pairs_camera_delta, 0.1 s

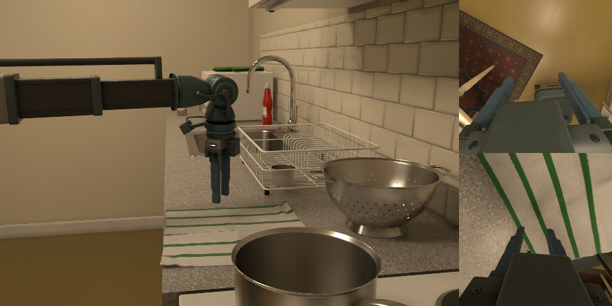R -20 94 1000, 0 95 30, -39 28 -88, 39. L -1072 7 1452, 1 98 22, 99 -4 13, 80. Camera 361, -1 -98 -22

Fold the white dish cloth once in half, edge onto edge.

R: position x=+41 y=-5 z=+13 rotation rx=+2.9 ry=+16.1 rz=+5.8 grip=-11 | L: position x=+0 y=+0 z=+0 rotation rx=+0.1 ry=+0.0 rz=+0.0
